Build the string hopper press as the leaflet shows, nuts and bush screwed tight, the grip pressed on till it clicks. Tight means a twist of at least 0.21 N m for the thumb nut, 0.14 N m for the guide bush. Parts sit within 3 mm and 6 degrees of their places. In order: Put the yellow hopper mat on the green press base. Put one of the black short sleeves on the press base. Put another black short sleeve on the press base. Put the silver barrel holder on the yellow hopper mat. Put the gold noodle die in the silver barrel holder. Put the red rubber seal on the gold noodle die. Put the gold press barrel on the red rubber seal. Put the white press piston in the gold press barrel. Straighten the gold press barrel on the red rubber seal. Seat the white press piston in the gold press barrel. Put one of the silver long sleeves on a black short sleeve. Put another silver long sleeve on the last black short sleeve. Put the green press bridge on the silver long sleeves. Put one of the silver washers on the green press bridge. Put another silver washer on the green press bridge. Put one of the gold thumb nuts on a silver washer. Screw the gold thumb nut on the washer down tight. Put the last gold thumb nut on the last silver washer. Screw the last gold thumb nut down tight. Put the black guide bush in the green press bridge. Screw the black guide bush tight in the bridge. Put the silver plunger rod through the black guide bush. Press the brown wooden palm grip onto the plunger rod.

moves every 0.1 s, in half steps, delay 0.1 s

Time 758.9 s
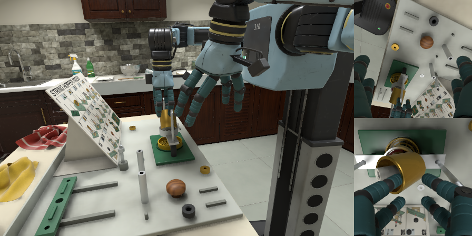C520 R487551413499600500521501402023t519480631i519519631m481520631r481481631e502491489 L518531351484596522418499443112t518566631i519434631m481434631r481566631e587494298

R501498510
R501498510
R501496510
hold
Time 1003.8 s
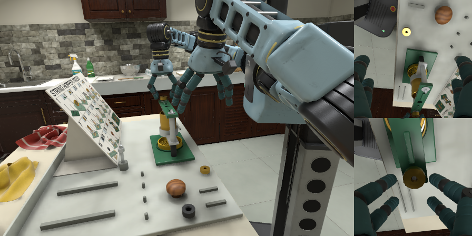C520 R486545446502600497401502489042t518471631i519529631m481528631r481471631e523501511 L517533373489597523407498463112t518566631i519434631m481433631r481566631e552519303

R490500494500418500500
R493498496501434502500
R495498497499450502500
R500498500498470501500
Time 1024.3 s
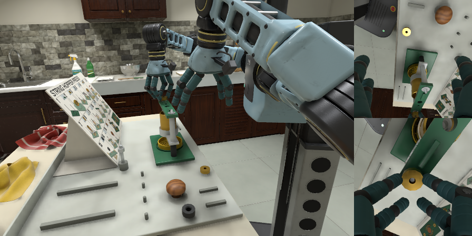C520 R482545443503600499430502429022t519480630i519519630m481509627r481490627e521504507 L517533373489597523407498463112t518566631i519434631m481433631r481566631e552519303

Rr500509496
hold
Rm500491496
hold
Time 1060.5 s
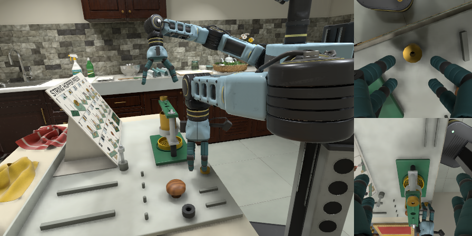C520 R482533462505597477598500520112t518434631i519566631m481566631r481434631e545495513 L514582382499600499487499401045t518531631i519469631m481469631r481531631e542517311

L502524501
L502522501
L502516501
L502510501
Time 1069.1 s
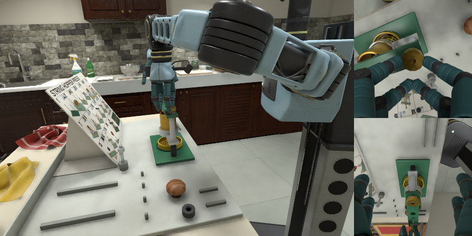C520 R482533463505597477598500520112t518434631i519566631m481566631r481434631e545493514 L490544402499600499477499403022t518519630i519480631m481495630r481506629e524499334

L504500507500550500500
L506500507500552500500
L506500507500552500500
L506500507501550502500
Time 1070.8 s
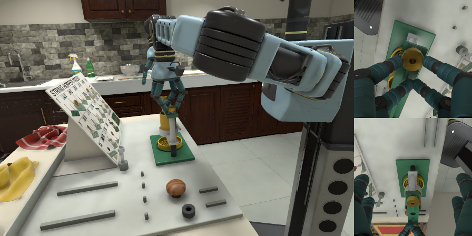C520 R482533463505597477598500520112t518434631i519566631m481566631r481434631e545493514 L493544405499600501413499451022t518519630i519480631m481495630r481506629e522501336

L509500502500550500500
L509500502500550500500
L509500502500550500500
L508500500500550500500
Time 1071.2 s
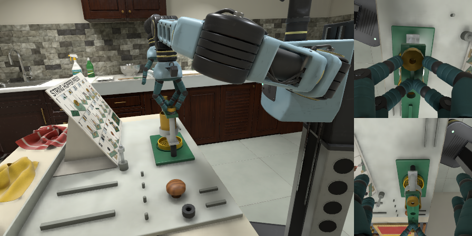C520 R482533463505597477598500520112t518434631i519566631m481566631r481434631e545493514 L494544406499600501402499482022t518519630i519480631m481495630r481506629e522502336

L508500500500550500500
L508500500500550500500
L508500500501550502500t500490497
L510500497501550502500
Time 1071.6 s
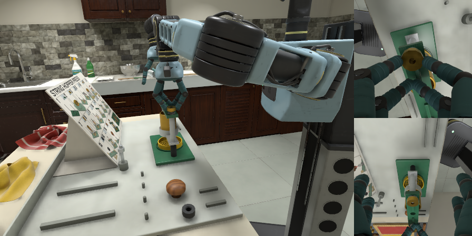C520 R482533463505597477598500520112t518434631i519566631m481566631r481434631e545493514 L495544406500600501400500507022t518519630i519480631m481495630r481506629e522503336

L510500497501550502500
L508500498500550500500e501498498
L507500496500550500500
L507500496500550500500
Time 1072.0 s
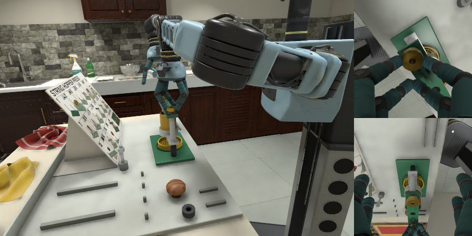C520 R482533462505597477598500520112t518434631i519566631m481566631r481434631e545493514 L497544405500600501408499539022t518519630i519480631m481495630r481506629e522504335

L507500496500550500500
L505500496500550500500
L505500495500550500500
L505500495501550502500
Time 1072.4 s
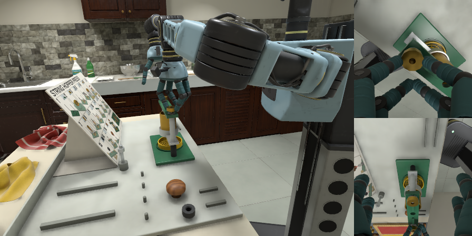C520 R482533462505597477598500520112t518434631i519566631m481566631r481434631e545493514 L498544405500600501421499561022t518519630i519480631m481495630r481506629e522504334

L505500495501550502500
L505500495500550500500
L504502493500550500500
L504502493500550500500
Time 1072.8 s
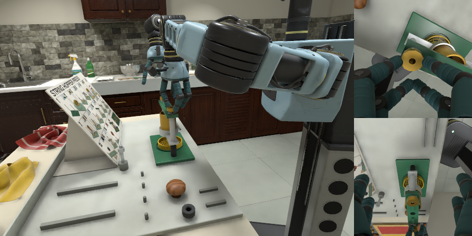C520 R482533462505597477598500520112t518434631i519566631m481566631r481434631e545493513 L499544404500600501442499582022t518519630i519480631m481495630r481506629e522505333

L504502493500550500500
L502500493500550500500
L502502493500550500500
L502502491500550500500
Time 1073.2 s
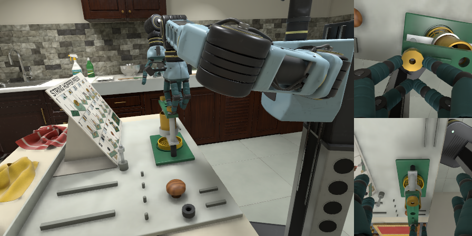C520 R482533462505597477598500520112t518434631i519566631m481566631r481434631e545493513 L499544402500600501468499595022t518519630i519480631m481495630r481506629e523506332

L500502492500550500500
L500502492500550500500
L498502492500548500500e505500495
L498502494500546500500
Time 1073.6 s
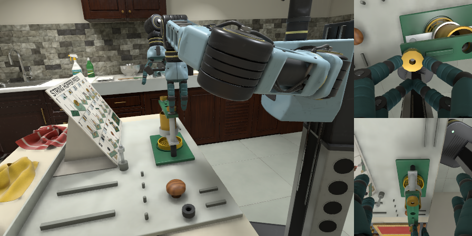C520 R482533462505597477598500520112t518434631i519566631m481566631r481434631e545493513 L500544401501600501501499600022t518519630i519480631m481495630r481506629e524508331

L499502496500532500500
hold
hold
L499502502500502500500
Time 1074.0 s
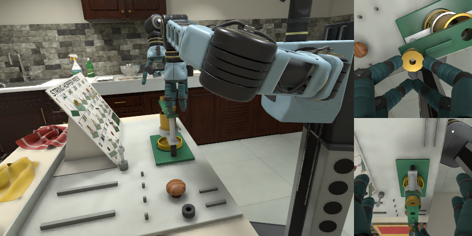C520 R482533462505597477598500520112t518434631i519566631m481566631r481434631e545494513 L499544400500600501518499598022t518519630i519480631m481495630r481506629e524507330

hold
hold
hold
L499500498502516499500
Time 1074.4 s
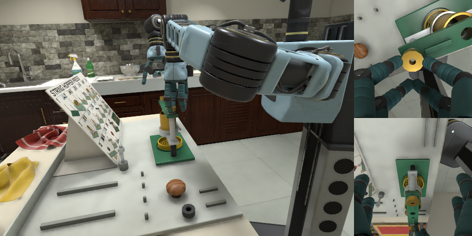C520 R482533462505597477598500520112t518434631i519566631m481566631r481434631e545494513 L499544400500600500519499598022t518519630i519480631m481495630r481506629e524507330

L501500496500532500500
L500500494500544500500
L500500492500548500500i499521491
L498500492500550500500
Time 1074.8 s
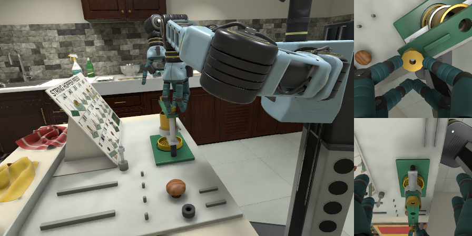C520 R482533462505597477598500520112t518434631i519566631m481566631r481434631e545494513 L499544399500600501536499593022t518519631i519480631m481495630r481506629e524508330

L496500495500550500500
L496500495500550500500
L496500495500550500500
L496500495500550500500
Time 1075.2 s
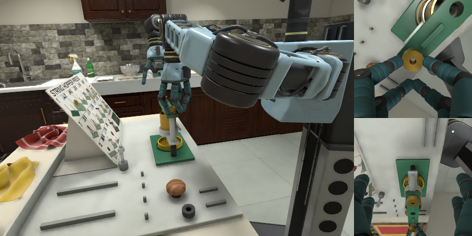C520 R482533462505597477598500520112t518434631i519566631m481566631r481434631e545494513 L498544398501600501564499576022t518519631i519481631m481495630r481506629e525509329

L496500495500548500500
L496500495500548500500
L496500495498550501500
L495500497498550501500e498498501
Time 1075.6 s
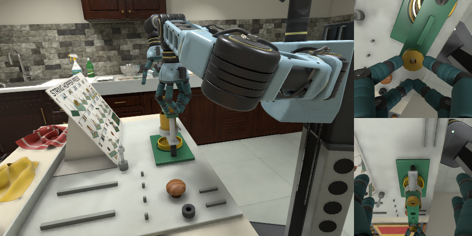C520 R482533462505597477598500520112t518434631i519566631m481566631r481434631e545494513 L497544397501600500584499555022t518519631i519481631m481495630r481506629e525510328

L495500497500550500500
L495500497500550500500
L496500499500550500500
L496500499498550501500
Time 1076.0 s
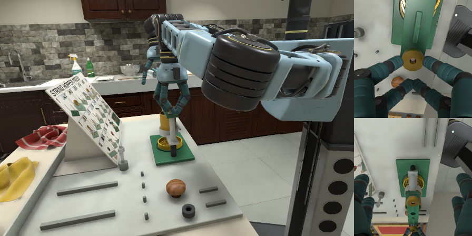C520 R482533462505597477598500520112t518434631i519566631m481566631r481434631e545493514 L496544396501600500596499528022t518519631i519481631m481495630r481506629e525510328

L496500499500550500500
L496500499500548500500
L494500500500548500500
L494498500500550500500
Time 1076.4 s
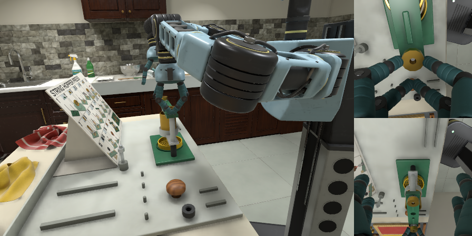C520 R482533462505597477598500520112t518434631i519566631m481566631r481434631e545493514 L495544396501600500600499503022t518519631i519481631m481495630r481506629e525511328

L496498501500550500500
L496500501501550502500
L496500501499550502500
L496500501499550502500
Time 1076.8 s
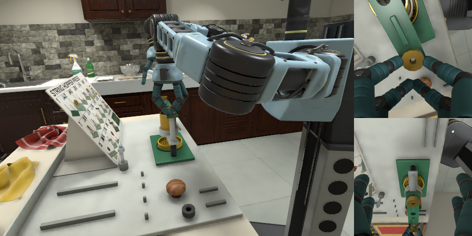C520 R481533462505597477598500520112t518434631i519566631m481566631r481434631e545493514 L493544396501600500597499474022t518519631i519481631m481495630r481506629e524512329

L495498504498550501500
L495498504500550500500
L495498504500550500500
L495498505500550500500
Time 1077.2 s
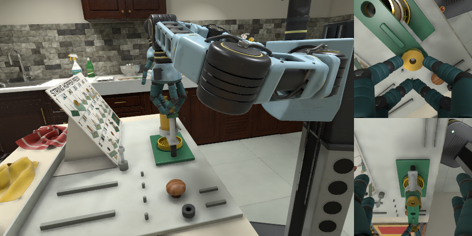C520 R482533463505597477598500520112t518434631i519566631m481566631r481434631e545493514 L492544397500600499585499447022t518519631i519481631m481495630r481506629e523512330

L495500505500550500500e496496507
L497500505500548500500
L497498505501546502500
L499498502500534500500
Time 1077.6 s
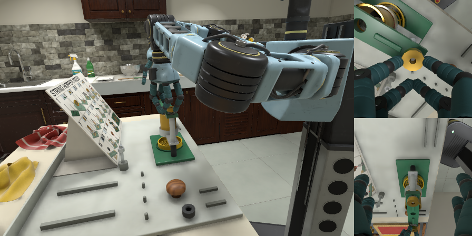C520 R482533463505597477598500520112t518434631i519566631m481566631r481434631e545493514 L491544398500600499566499425022t518519631i519481631m481495630r481506629e523512331

L501498502500518500500
hold
hold
hold
hold
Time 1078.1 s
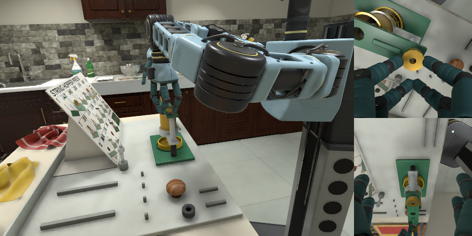C520 R482533463505597477598500520112t518434631i519566631m481566631r481434631e545493514 L491544399500600499558499418023t518519631i519480631m481495630r481506630e522512332

Lt500492498i499516494m500512494r500488494
Lt500497499i500505498m500504498r500496498
Lt500501500i500499500m500499500r500501500
Lt500503500i500497500m500497500r500503500
Lt500505500i500495500m500495500r500505500
L502500499t500515500i500485500m500478501r500522501
Lt500510500i500488500m500478501
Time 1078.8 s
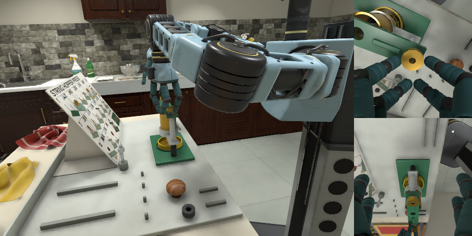C520 R482533462505597477598500520112t518434631i519566631m481566631r481434631e545493514 L491544398500600499558499418031t518524631i519476631m481490630r481510630e522512332

Lt500505500i500495500r500518501
hold
Lm500496500
L504498501500498500500
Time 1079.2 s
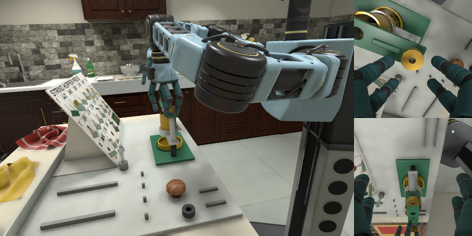C520 R482533462505597477598500520112t518434631i519566631m481566631r481434631e545493514 L491544398500600499558499418047t518532631i519468631m481470631r481530631e522512332

L506496498500484500500
L507494496500466500500
L510492493500440500500
L512490492500420500500e510478491
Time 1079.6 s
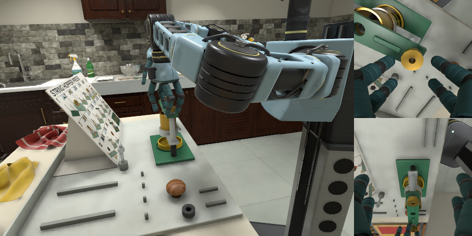C520 R482533462505597477598500520112t518434631i519566631m481566631r481434631e545493514 L492544398500600499570499429047t518531631i519468631m481469631r481531631e523512331

L514492492500406500500
L517496493500402500500
L517498495500400500500
L518500499500400500500e507488494
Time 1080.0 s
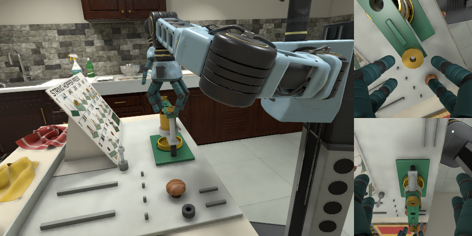C520 R482533462505597477598500520112t518434631i519566631m481566631r481434631e545493514 L493543397501600499595499470047t518531631i519469631m481469631r481531631e524509329

L519500503500400500500
L520500505500402500500
L521500507500402500500
L519498509500400500500
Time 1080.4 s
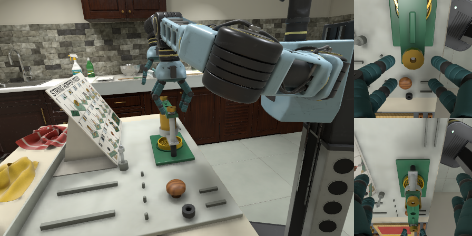C520 R482533462505597477598500520112t518434631i519566631m481566631r481434631e545493513 L496543397501600500596499528047t518531631i519469631m481469631r481531631e525507328

L517498510500400500500
L514498513500400500500
L512498513500400500500e498486507
L510498514500400500500
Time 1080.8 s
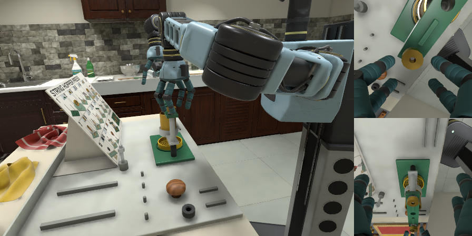C520 R482533462505597477598500520112t518434631i519566631m481566631r481434631e545493513 L498543398501600500565499576047t518531631i519469631m481469631r481531631e525506328

L508498514500400500500
L507498517500400500500
L504500515500400500500
L502500516500402500500
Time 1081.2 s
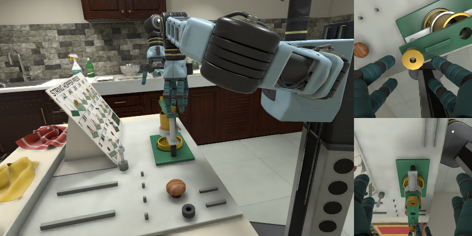C520 R482533462505597477598500520112t518434631i519566631m481566631r481434631e545493514 L499543400501600501504499600047t518531631i519469631m481469631r481531631e525504330

L498500515500402500500e496486514
L496498516500400500500
L494498514500400500500
L494498514500400500500
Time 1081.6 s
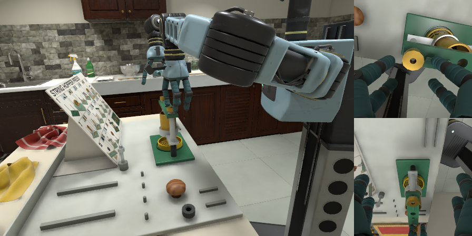C520 R482533462505597477598500520112t518434631i519566631m481566631r481434631e545493514 L499543403501600501448499586047t518531631i519469631m481469631r481531631e524502333

L491498513500400500500
L489498511501400502500
L488500508501400502500e499486511
L487500506500402500500
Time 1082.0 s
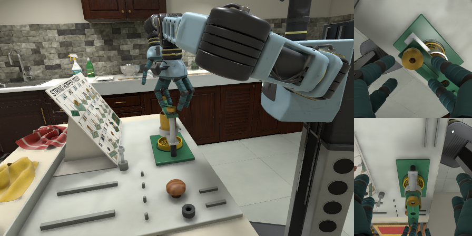C520 R482533462505597477598500520112t518434631i519566631m481566631r481434631e545493514 L497543405500600501413499549047t518531631i519469631m481469631r481531631e523501334

L487500504500402500500
L485498500500400500500
L485500498500400500500
L486500496500400500500
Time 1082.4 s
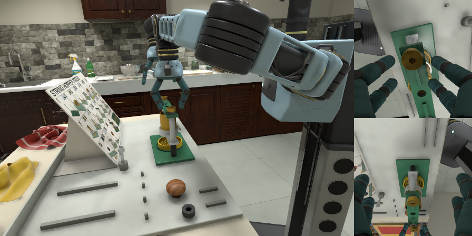C520 R482533462505597477598500520112t518434631i519566631m481566631r481434631e545493514 L495543405499600501400500493047t518531631i519469631m481469631r481531631e523499335

L488500493500402500500
L487498491500402500500e504488501
L489498489500400500500
L492498488500400500500
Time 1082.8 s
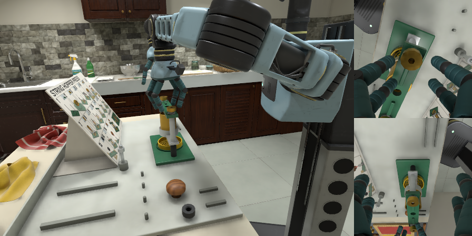C520 R482533462505597477598500520112t518434631i519566631m481566631r481434631e545493514 L492543404499600500420500439047t518531631i519469631m481469631r481531631e524497335

L494500487500400500500
L496502487498402501500
L498504486498410501500
L501504487500422500500
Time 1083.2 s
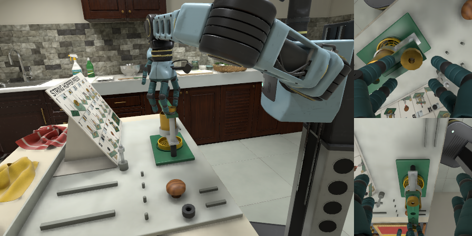C520 R482533462505597477598500520112t518434631i519566631m481566631r481434631e545493514 L491543402499600500467499406047t518531631i519469631m481469631r481531631e525496334

L501504489500440500500
L500504492500458500500
L501502496500476500500
hold
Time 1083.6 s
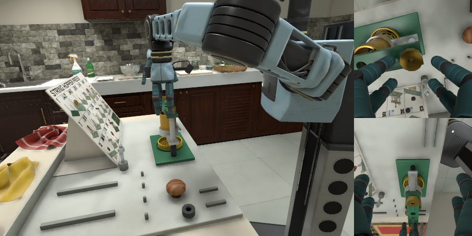C520 R482533462505597477598500520112t518434631i519566631m481566631r481434631e545493514 L490544401500600499501499400047t518531631i519469631m481469631r481531631e526496333

hold
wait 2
L502498501t500490500i500510500m500505500r500495500
L503498503t500495500i500505500
Lt500495500i500505500m500505500r500495500
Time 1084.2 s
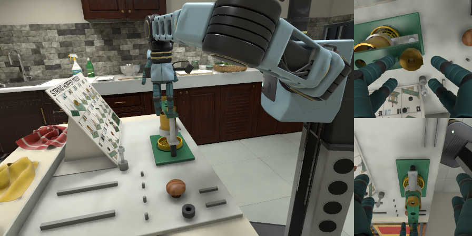C520 R482533462505597477598500520112t518434631i519566631m481566631r481434631e545493514 L490544401500600499504499400043t518529631i519470631m481470631r481530631e526496333

Lt500495500i500505500m500505500r500495500
Lm500505500r500495500
L502500501t500495500i500505500m500505500r500495500
Lt500495500i500505500m500505500r500495500
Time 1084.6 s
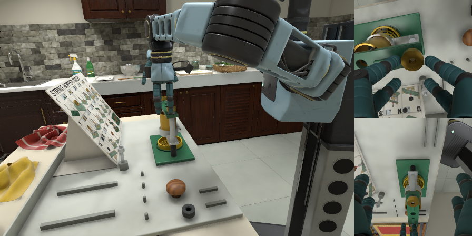C520 R482533462505597477598500520112t518434631i519566631m481566631r481434631e545493514 L490544401500600499503499400028t518522631i519477631m481476631r481524631e526496333

Lt500495500i500501500m500505500r500495500
Lt500500499m500505500r500495500
Lt500501500m500505500r500495500
Lm500505500r500495500
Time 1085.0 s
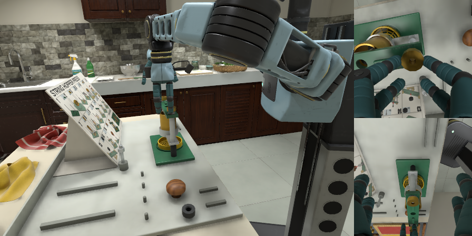C520 R482533462505597477598500520112t518434631i519566631m481566631r481434631e545493514 L490544401500600499503499400025t518519632i519478631m481482631r481518631e526496333

Lm500505500r500495500
Lm500505500r500495500
Lm500505500r500495500
Lm500505500r500495500
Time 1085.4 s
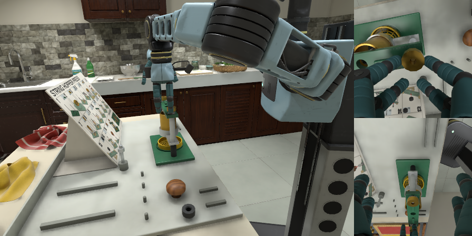C520 R482533462505597477598500520112t518434631i519566631m481566631r481434631e545493514 L490544401500600499503499400027t518521632i519478631m481487631r481513631e526496333

Lm500505500r500495500
Lm500505500r500495500
Lt500496499i500504499m500503499r500497499
Lt500492498i500510497m500508496r500492496
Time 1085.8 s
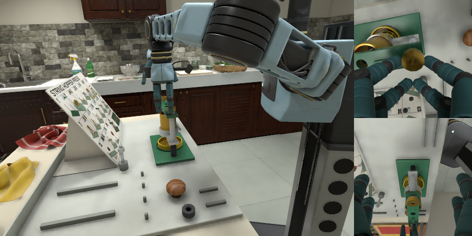C520 R482533462505597477598500520112t518434631i519566631m481566631r481434631e545493514 L490544401500600499503499400026t518521632i519478631m481493631r481507631e526496333

Lt500489496i500516495m500513493r500487493
Lt500489496i500517494m500514492r500486492
Lt500488496i500518494m500514493r500485493
Lt500489496m500514493r500486493
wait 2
L503498503500516500500
L504498505501532502500e498496507
L502498508501544502500
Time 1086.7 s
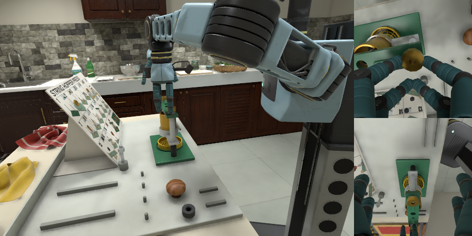C520 R482533462505597477598500520112t518434631i519566631m481566631r481434631e545493514 L490544401499600500496500400022t518518631i519480631m481494630r481505630e526496333

L505498509500548500500
L505498509500548500500
L505498509500550500500
L505498509500550500500
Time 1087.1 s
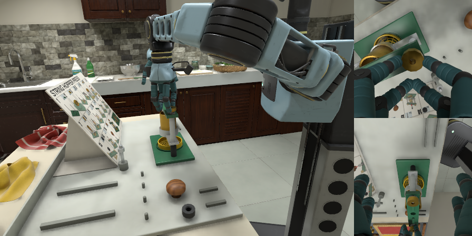C520 R482533462505597477598500520112t518434631i519566631m481566631r481434631e545493514 L491544403499600500472500404022t518518631i519480631m481494630r481505630e525496334

L507498509498550501500
L507496509498548501500
L507496509500548500500
L507498509500548500500
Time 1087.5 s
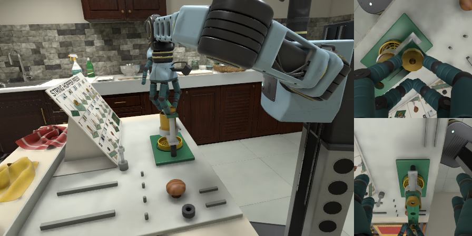C520 R482533462505597477598500520112t518434631i519566631m481566631r481434631e545493514 L491544404499600500442499418022t519518631i519480631m481494630r481505630e524497335

L508498506500550500500
L508496508500550500500
L508496508500550500500
L508496506500550500500
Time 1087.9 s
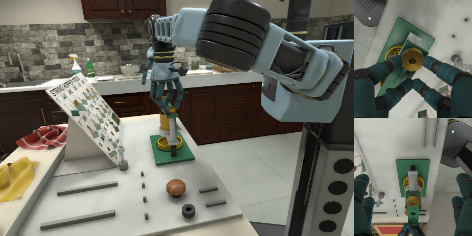C520 R482533462505597477598500520112t518434631i519566631m481566631r481434631e545493514 L492544405499600500424499436022t519518631i519480631m481494630r481505630e524497336

L508498506500548500500
L508498506500548500500
L510498506500548500500e499498502
L509498504501550502500
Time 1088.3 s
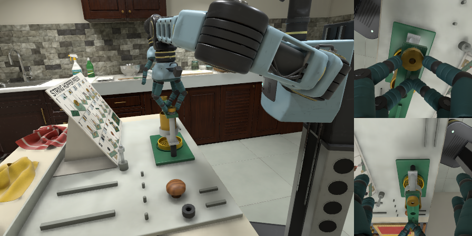C520 R482533462505597477598500520112t518434631i519566631m481566631r481434631e545493514 L493544405499600501408500460022t519518631i519480631m481494630r481505630e523498336

L509498504501550502500
L511498503500550500500
L511498503498550501500
L511498503498550501500
